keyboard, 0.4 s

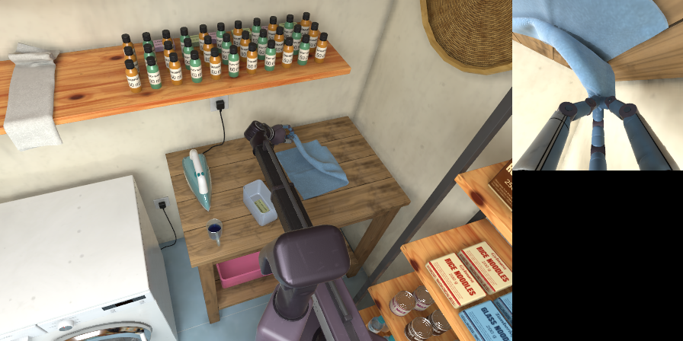R 210 1122 1136, 70 54 47, -52 -7 85, 0, tips 0 -2 147, 2 6 147, -12 8 148. Camera 1250, 3 77 64, 100 -4 0

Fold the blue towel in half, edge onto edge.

> a24 f43 w1 k8 j11 z54
